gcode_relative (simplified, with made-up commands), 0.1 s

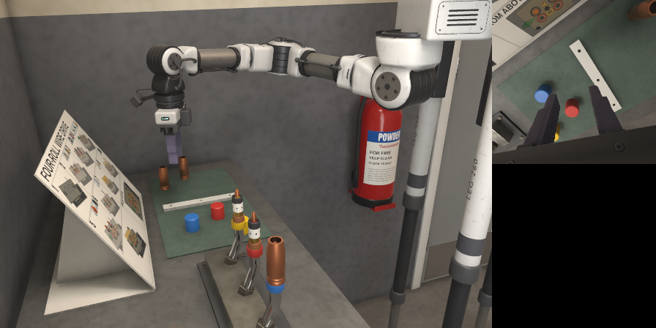R 756 -12 156, 0 0 -100, 0 -100 0, 38. Base. Camera 534 868 494, 5 -92 -38, -100 -5 -3

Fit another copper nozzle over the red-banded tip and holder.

G91 G1 X10.7 Y-20.5 Z-5.3
